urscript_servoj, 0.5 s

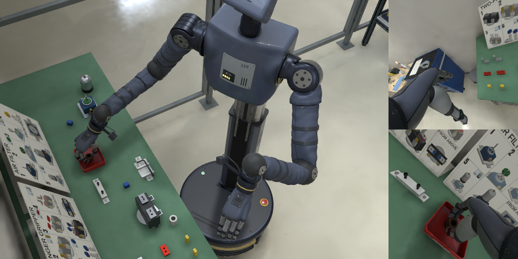R joints -7 27 14 91 20 -53 15, 456 -479 34, 0 0 -100, 92 -40 0, 22, tips 15 27 124, 24 62 125, 6 66 125, -10 43 56, -22 42 51. L joints 34 22 -19 114 21 -103 27, 554 199 305, 0 0 -100, -100 0 0, 96, tips 15 12 123, 21 -106 124, 4 -106 125, -13 -107 122, -28 -104 102. Torso joints 938. Base. Camera 1194 387 1658, -53 -27 -80, -48 88 2
servoj([-0.1281, 0.4753, 0.2384, 1.5860, 0.3417, -0.9331, 0.2541]) # right
rq_move(197) # right
set_thumb([0.015, 0.027, 0.124]) # right
set_index([0.024, 0.062, 0.125]) # right
set_middle([0.006, 0.066, 0.125]) # right
set_ring([-0.010, 0.043, 0.056]) # right
set_little([-0.022, 0.042, 0.051]) # right
servoj([0.5928, 0.3914, -0.3391, 1.9929, 0.3578, -1.7900, 0.4640]) # left
rq_move(0) # left
set_thumb([0.015, 0.012, 0.123]) # left
set_index([0.021, -0.106, 0.124]) # left
set_middle([0.004, -0.106, 0.125]) # left
set_ring([-0.013, -0.107, 0.122]) # left
set_little([-0.028, -0.104, 0.102]) # left
set_torso([0.938])
set_base([0.000, 0.000, 0.0000])

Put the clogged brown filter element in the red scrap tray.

servoj([-0.1610, 0.5802, 0.2349, 1.6612, 0.5141, -0.9709, 0.1452]) # right
rq_move(139) # right
set_thumb([0.015, 0.017, 0.124]) # right
set_index([0.024, 0.075, 0.125]) # right
set_middle([0.006, 0.077, 0.125]) # right
set_ring([-0.010, 0.042, 0.059]) # right
set_little([-0.021, 0.040, 0.053]) # right
servoj([0.5925, 0.3916, -0.3390, 1.9946, 0.3578, -1.7909, 0.4644]) # left
set_base([0.000, 0.000, 0.0004])
